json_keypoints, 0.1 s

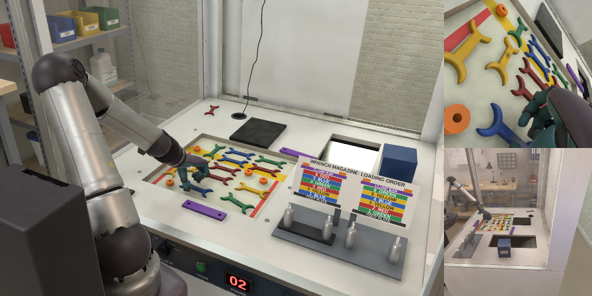R 521 113 -10, 0 -26 -96, 99 -10 3, 12, tips 17 28 106, 18 66 108, 6 43 75, -10 40 66, -22 39 59. Base. Camera -337 -417 693, 78 40 -49, 46 -89 1
{"arm": {"points": [520.7, 144.2, 106.0, 505.6, 114.3, -10.3, 536.9, 111.1, -9.3], "thumb": [17.4, 28.1, 106.3], "index": [17.5, 66.1, 107.9], "middle": [6.4, 43.2, 74.6], "ring": [-10.0, 39.9, 65.7], "little": [-21.6, 39.0, 59.2]}, "base": [0.0, 0.0, 0.000]}

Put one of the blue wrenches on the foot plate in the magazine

{"arm": {"points": [519.7, 144.1, 92.2, 504.7, 114.3, -24.1, 536.0, 111.2, -23.1], "thumb": [17.4, 28.7, 105.8], "index": [17.5, 66.0, 107.9], "middle": [6.4, 43.2, 74.7], "ring": [-10.0, 39.9, 65.5], "little": [-21.6, 38.8, 58.5]}}
